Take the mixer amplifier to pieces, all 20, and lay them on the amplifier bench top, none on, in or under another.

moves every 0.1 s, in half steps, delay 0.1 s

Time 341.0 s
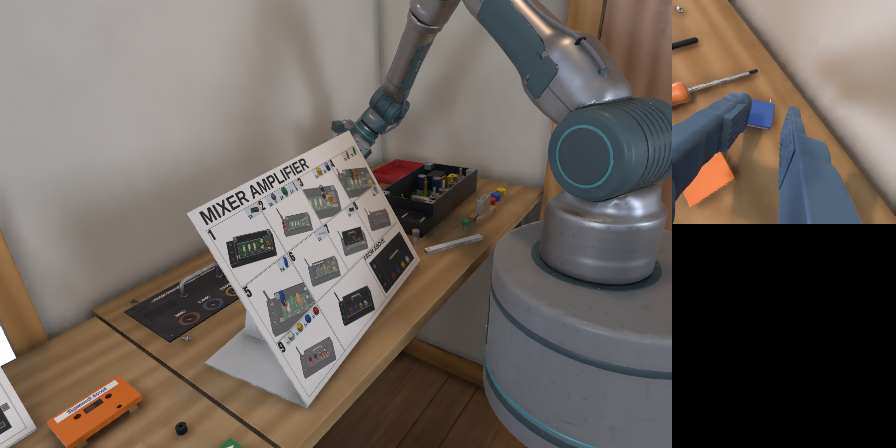C526 R490599532434575505502495600032e561480467

R606474522508532464500
R603480522505532464500
R594484520503530468500
R586488520502526469500
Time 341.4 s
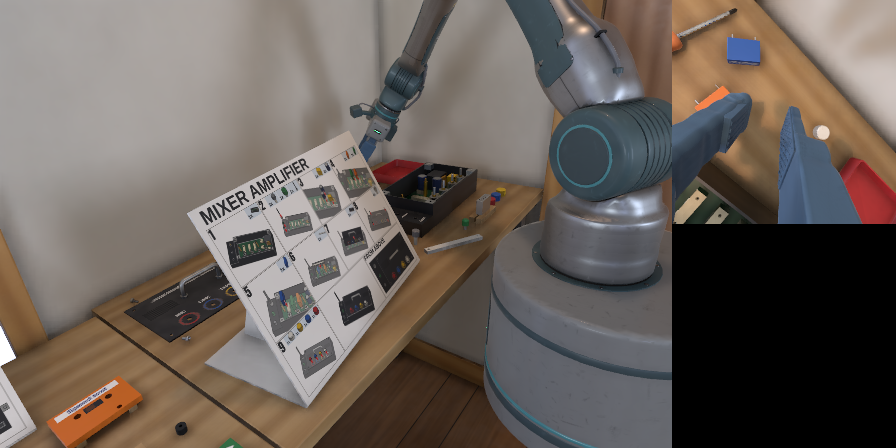C526 R512594536457588521522488597032e567471458

R580492515501526471500
R579492515500526473500
R584494512499526473500
R589496516497528470500
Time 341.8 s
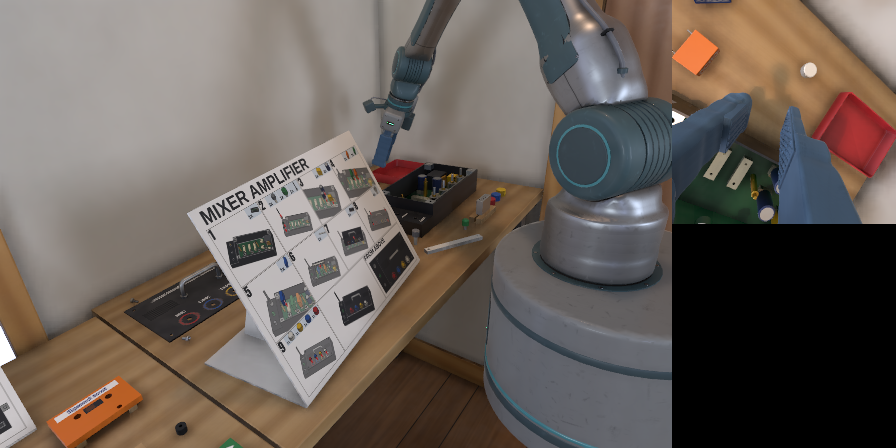C526 R529592540479594527537482591032e569468456

R595502516496534467500
R595508514494536466500
R581516511494530470500
R562522508496524477500
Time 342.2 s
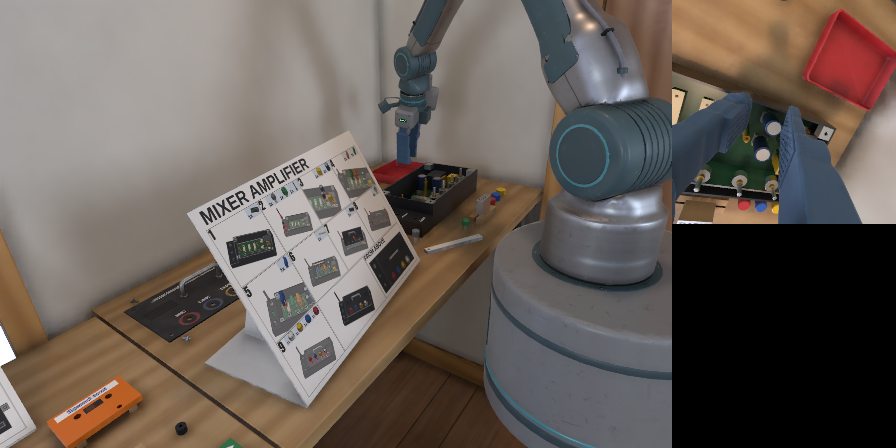C526 R548593544506597525553476581032e570470459

R537524502497514485500
R516520498
R505512496500502497500
hold
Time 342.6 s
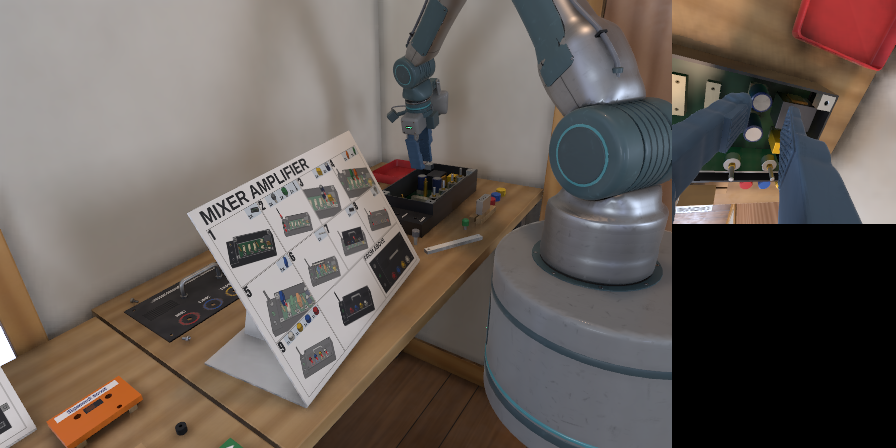C526 R555598545516596522557473577032e569473462

R500498497
hold
R500500497
R500518497
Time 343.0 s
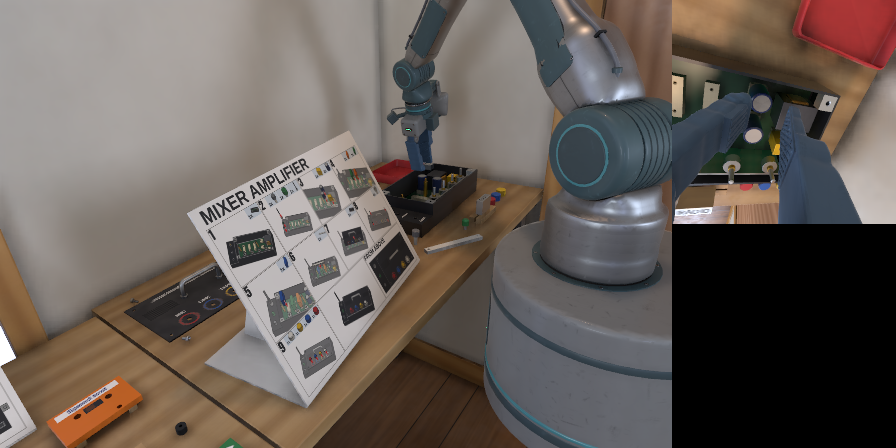C526 R555598544516596522558472577032e569473463

R499536498
R500538500
R500528500
R500520497
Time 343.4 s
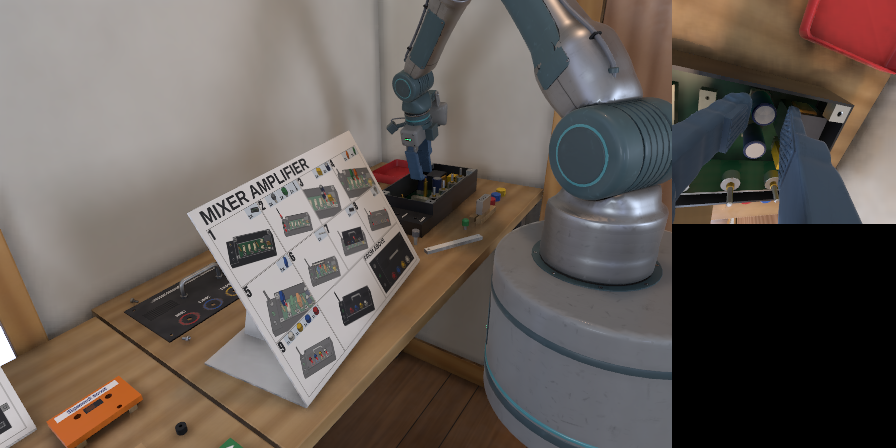C526 R555606545517596522558472577032e567477466

R499514496
R499508496
R499504496
hold
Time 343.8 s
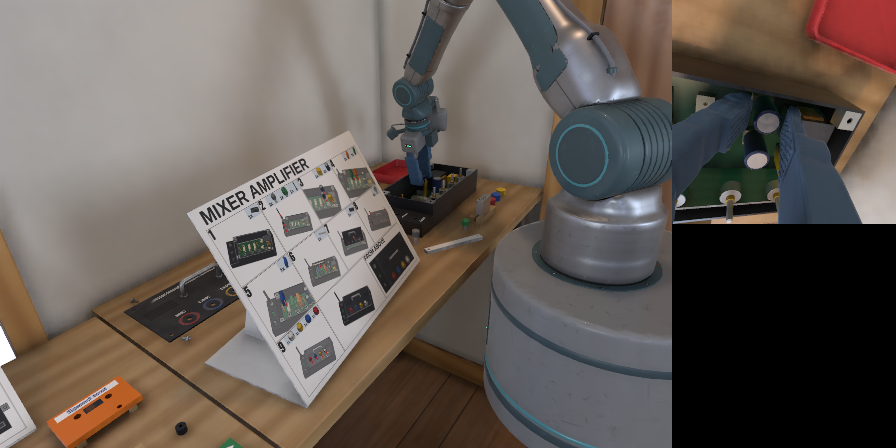C526 R554609545517596522558472577032e567478467

hold
R500498497500500500468
hold
hold
hold
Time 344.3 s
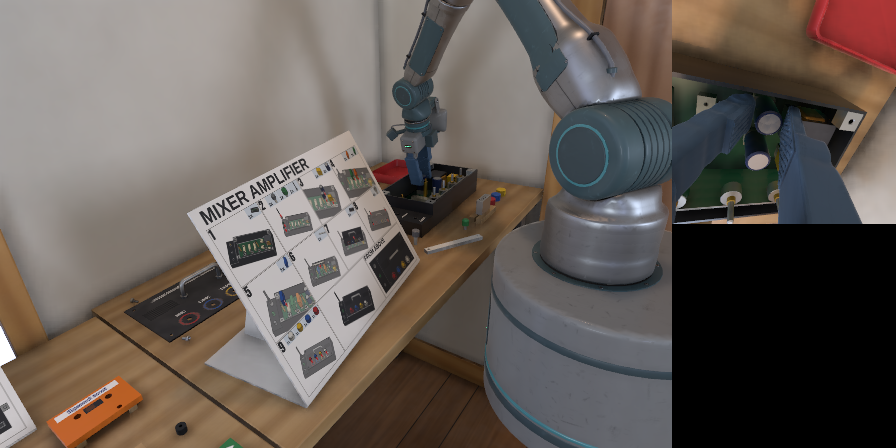C526 R554609544517596522558472577025e567479467

hold
R502494499
R502490499
R502484499
R503476498
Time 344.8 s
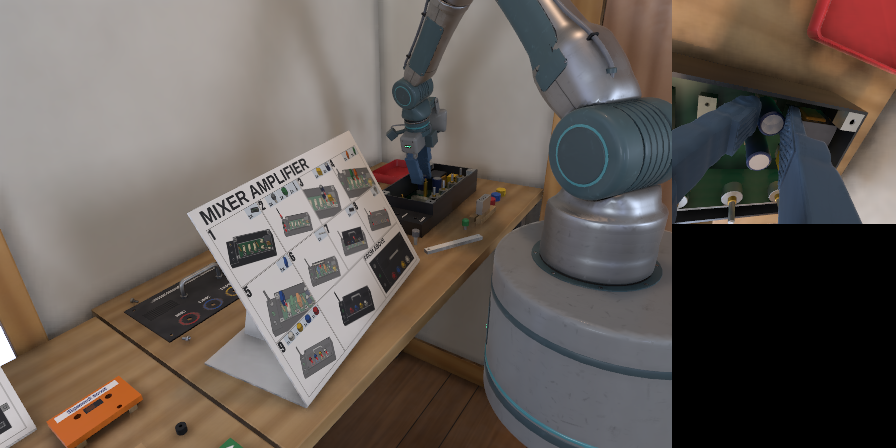C526 R554609544516596522558473577024e567478467

R502468499
R502462499
R499460498
R499456498
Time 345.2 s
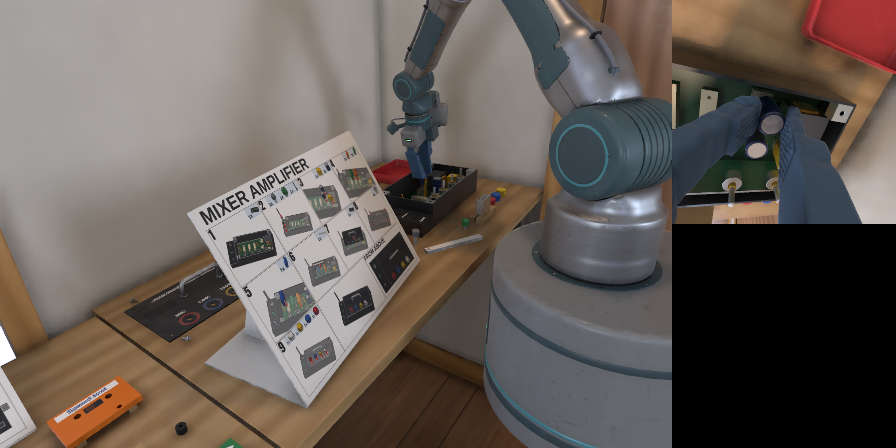C526 R555603544516596522558472577024e568475464

R499452498
R500452497
R500468497
hold
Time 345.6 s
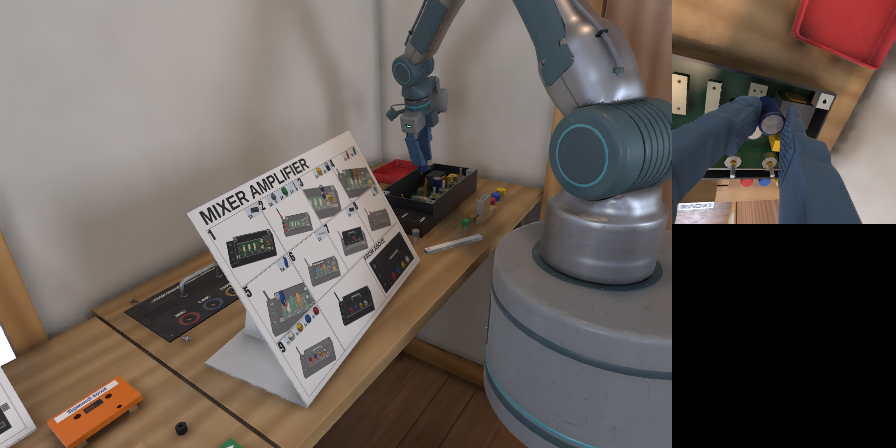C526 R554594544516596522558472577024e569471460

hold
hold
R492482503502498503500
R480468513504494509500
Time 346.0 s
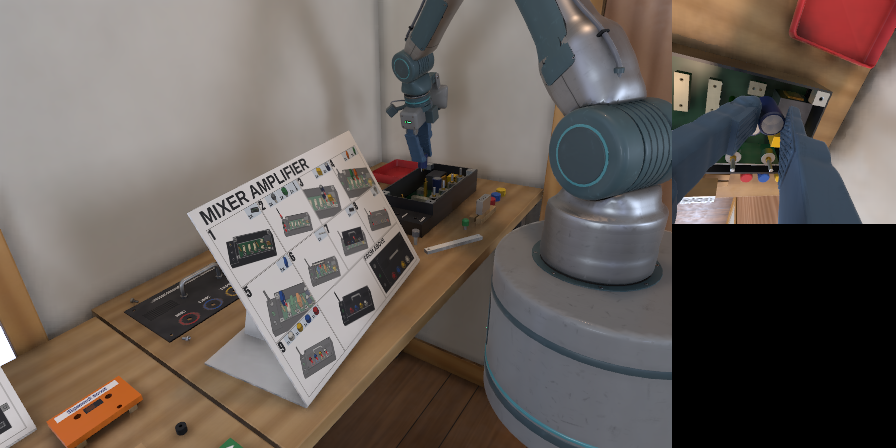C526 R554593544516596522558472577024e569471460

R451468528509488523500
R424478542514482534500
R411490544514478539500
R411498535515478538500
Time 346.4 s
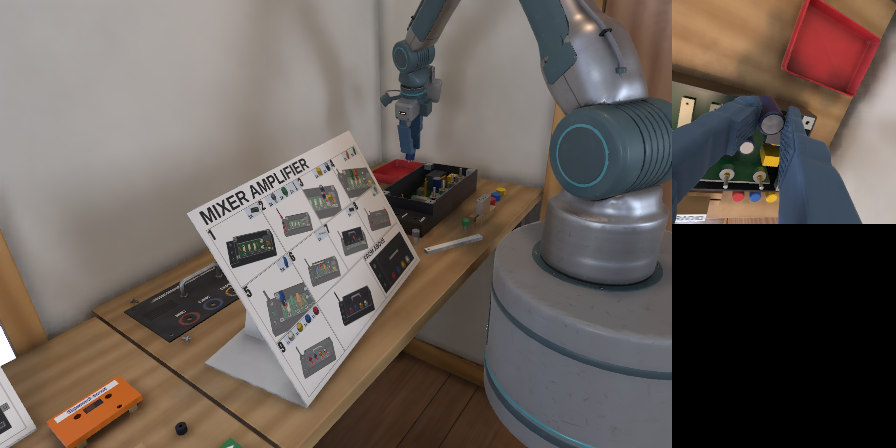C526 R542588552497595530554477581024e570471460

R421504523514482536500
R430506510512486532500
R443508502509488527500
R450508497508490523500
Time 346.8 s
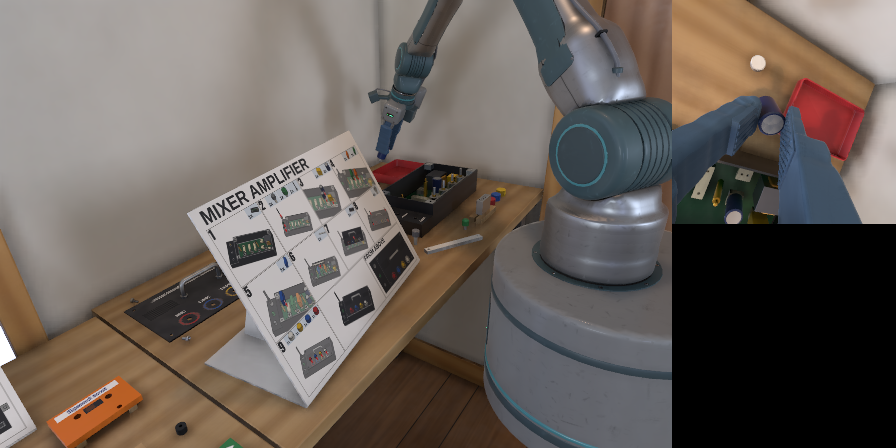C526 R526590556471589536549482585023e569473463

R454510495507492521500
R455510491506492519500
R455512486506492519500
R456516483506492519500
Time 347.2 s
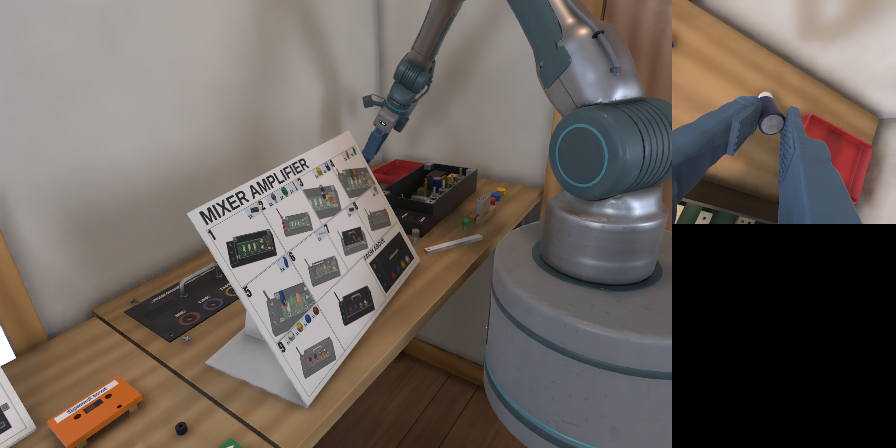C526 R516593556457582537546485587023e568476465

R456520481504490520500
R453526477504490522500
R450540474507490525500
R450550473507492525500
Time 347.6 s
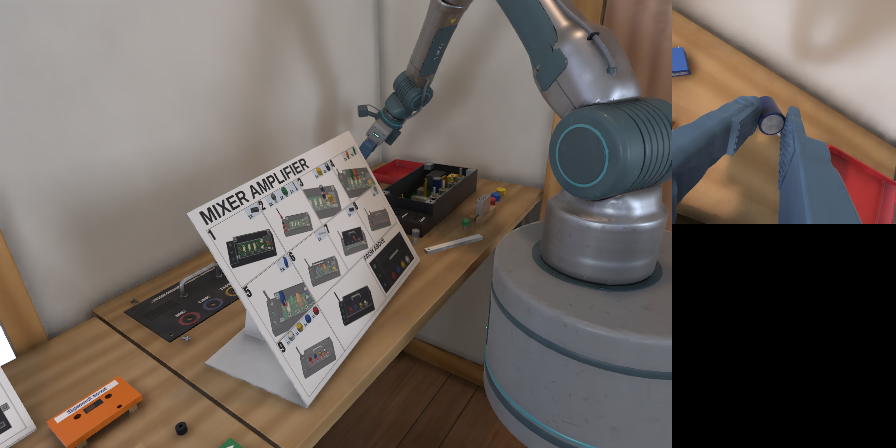C526 R506598551443573536542489590023e565481469

R466556482506494517500
R484556489503496510507
R494544494
R499532496
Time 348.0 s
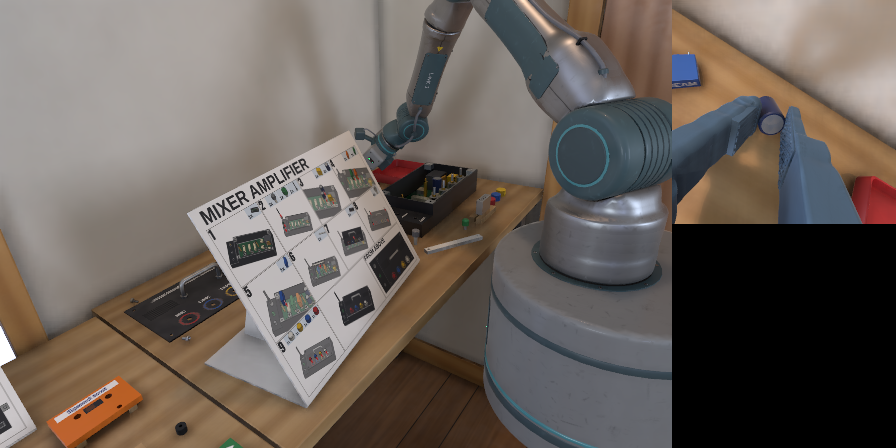C526 R500611549434566536540490591024e562490476

R499522498
R501516497
R501514496
R499512496
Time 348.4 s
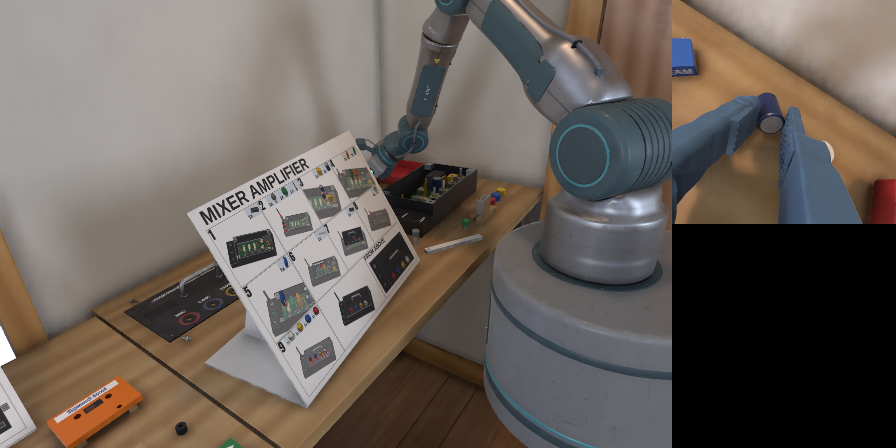C526 R500615549433565536540490591024e561493478

R499506496
R499502496499500498514
R499498496500500500511
hold
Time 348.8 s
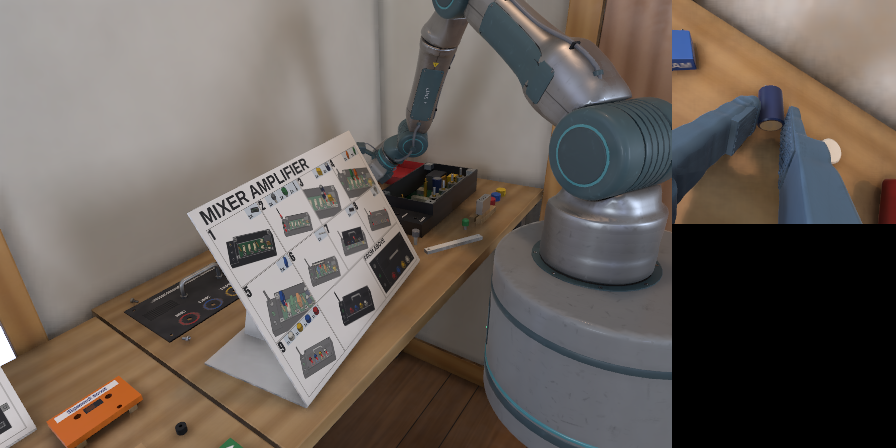C526 R499617548434566536540490591024e561494478

hold
R501498497
R501498497
hold
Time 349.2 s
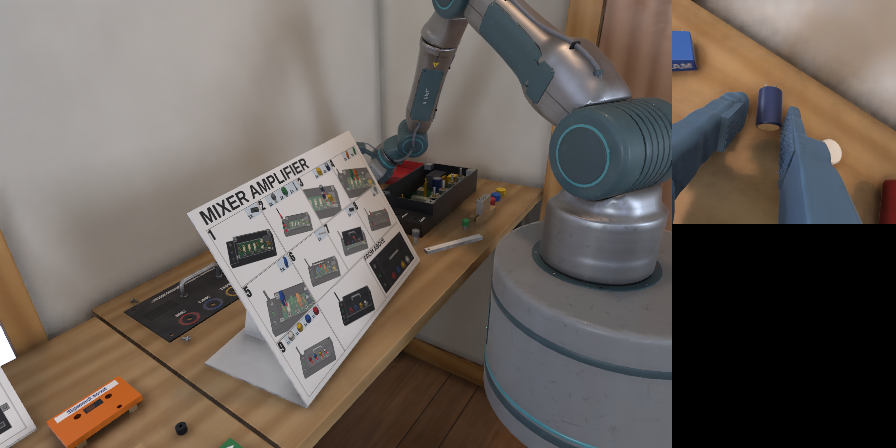C526 R499617548433565536540491591035e561494478

hold
hold
hold
R501496497
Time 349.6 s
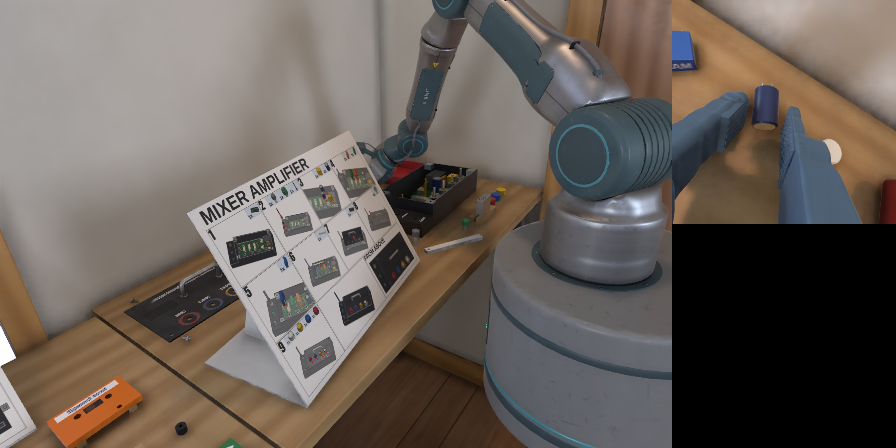C526 R499617548433565536540491591035e561494478

R501482497
R504464499501500497497
R508438500501500496500
R517422495500500492500
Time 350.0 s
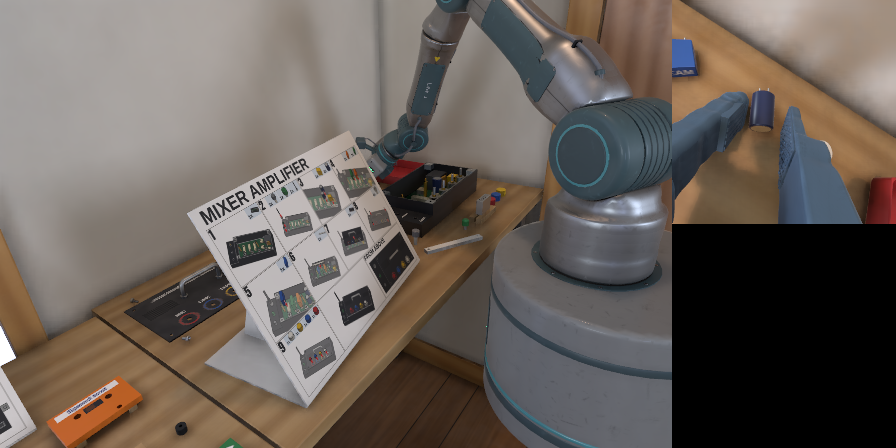C526 R500610549434566536540490591032e563489475

R543426489497502482500
R562440485494502475500
R571456487493502471500
R570468489494504473500
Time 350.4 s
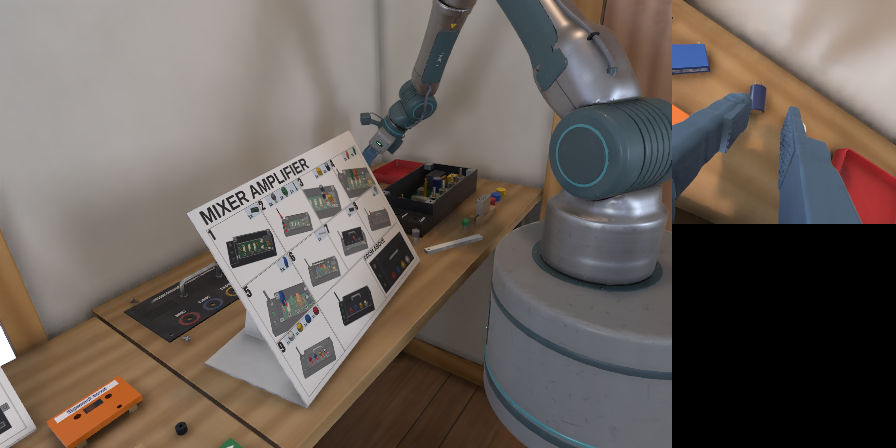C526 R512597546446577535539486591032e568476465

R566478489494504475500
R560484486494502475500
R558488486494502475500
R559490488495504476500
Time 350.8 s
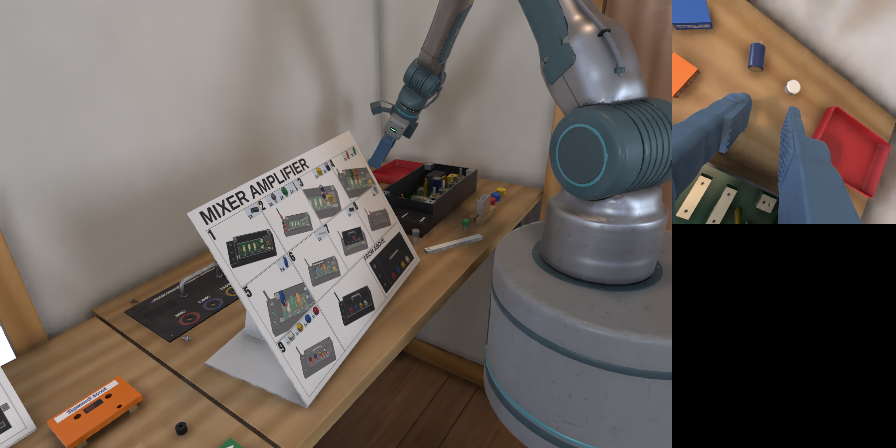C526 R525594544462586532538483591032e571470459

R563490489497504476500
R567490487496504474500
R571494486493506473500
R577500486493506471500
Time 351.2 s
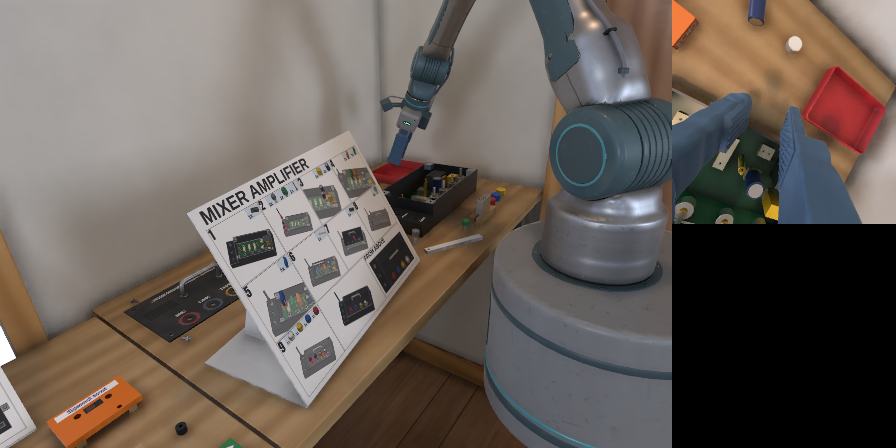C526 R539592542478593531538479590032e574467456

R587504483493506466500
R593506481494508464500
R583512482494508466500
R565520485496508472500
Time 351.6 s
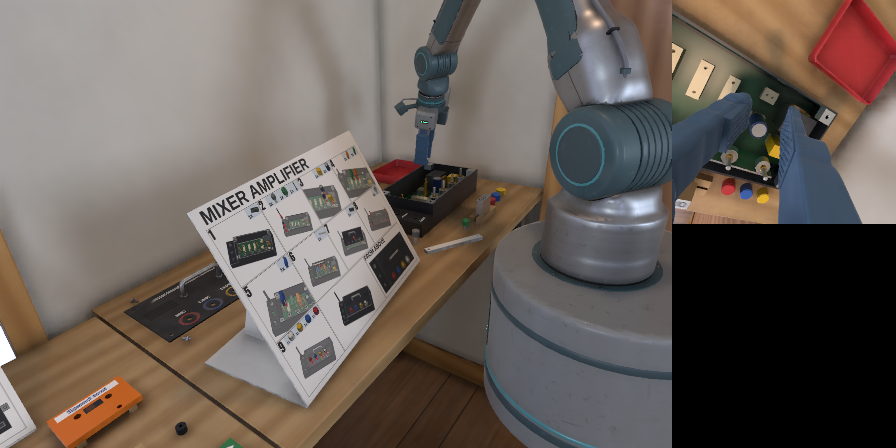C526 R557593539502596527536474590032e575466455

R540526491497504482500
R519524495
R507516495499502496500
hold
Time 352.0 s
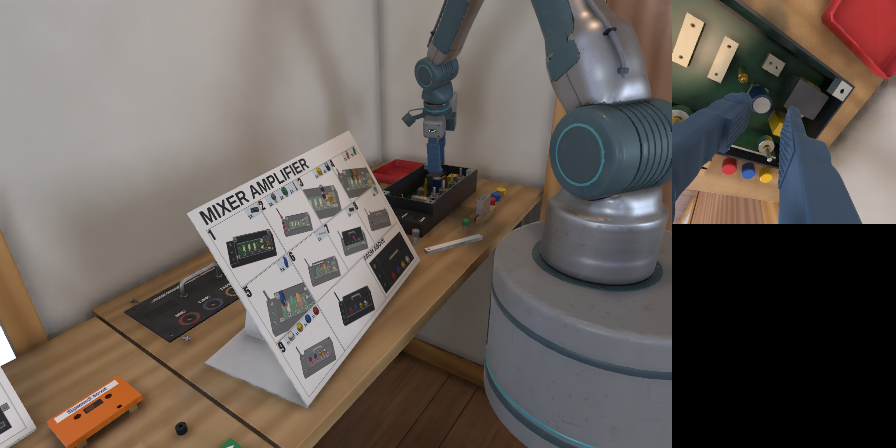C526 R562598538510596526536472589032e575468458

R501498497
hold
hold
hold
R503516497
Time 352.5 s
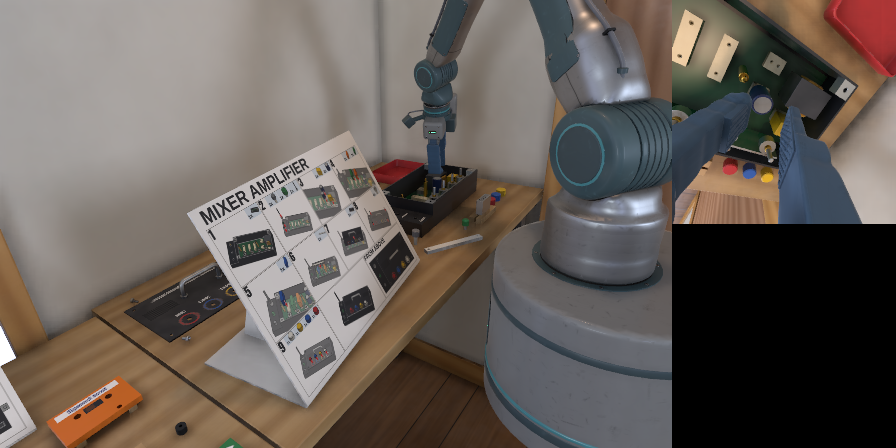C526 R562599538510596525536472589032e574468458

R506536498
R504540498
R501530497
R500520496
